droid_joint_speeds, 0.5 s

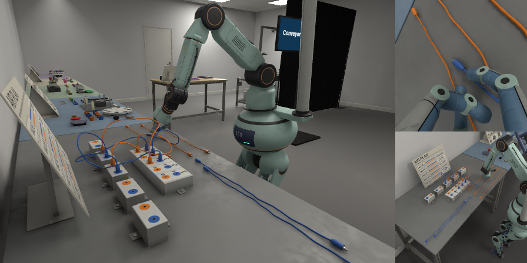R joints 10 38 117 -95 35 -28, 455 -233 47, 20 -63 -75, -23 72 -66, 27, tips 0 29 102, 16 7 146, -16 8 146. Torso joints 286. Base. Camera 904 837 390, -53 -80 -30, -83 55 1

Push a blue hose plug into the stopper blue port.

[0.10, 0.05, -0.06, -0.20, -0.07, 0.02, 0.82, 0.000, 0.000, 0.000, -0.002, 0.001, 0.001, 0.000, 0.000, 0.000, 0.000, 0.000, 0.000, 0.000]
